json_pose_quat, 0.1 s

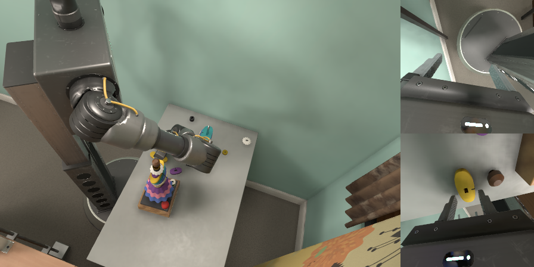R 241 -70 778, -27 22 -94, -64 -76 0, 50. L 44 164 670, 30 -22 -93, -86 -48 -16, 110. Base. Camera 153 -683 1967, 24 48 -84, 95 -30 9
{"right": {"position": [0.241, -0.070, 0.778], "rotation": [0.059, -0.925, 0.338, 0.166], "gripper": 0.050}, "left": {"position": [0.044, 0.164, 0.670], "rotation": [0.015, 0.839, -0.511, 0.185], "gripper": 0.110}, "base": [0.000, 0.000, 0.000]}

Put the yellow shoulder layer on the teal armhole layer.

{"right": {"position": [0.241, -0.068, 0.760], "rotation": [0.060, -0.925, 0.338, 0.164]}}
